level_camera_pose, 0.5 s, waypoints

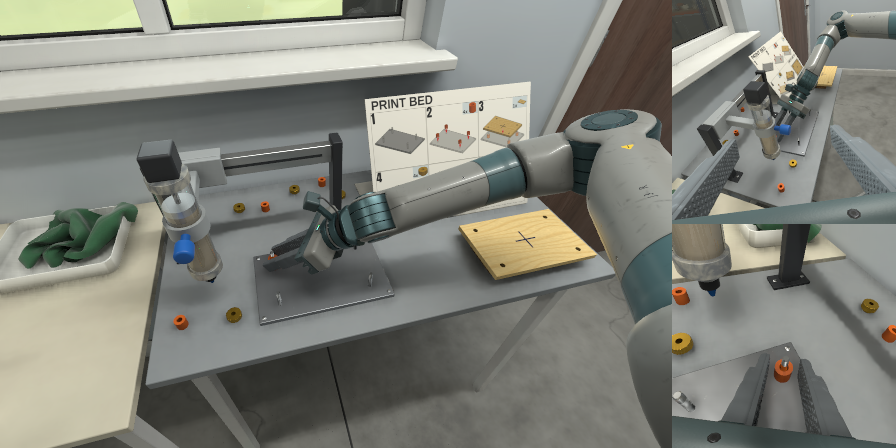R -129 542 457, -74 64 20, 27 0 96, 35. L -384 184 181, 71 44 55, 62 0 -79, 110. Base. Head -14 44. Camera 575, 0 70 72, 100 0 0
R468636364426564520527500596035 L404546295571544555562500421110 B500500500 E500500

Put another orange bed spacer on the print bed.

R466624345431568522529498596043
